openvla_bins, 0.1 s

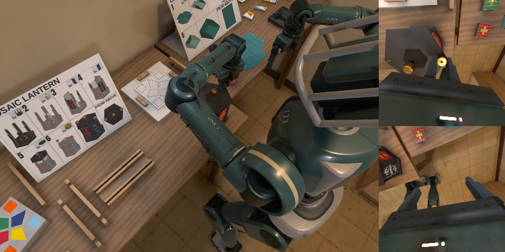R 350 -267 1123, -6 51 86, 74 -56 38, 110. L 137 -162 1139, -6 51 86, 84 -43 32, 21. Base. Camera 1039, 6 -51 -86

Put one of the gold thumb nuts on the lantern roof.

128 128 128 128 128 128 255 128 128 128 127 134 137 34 128 128 128
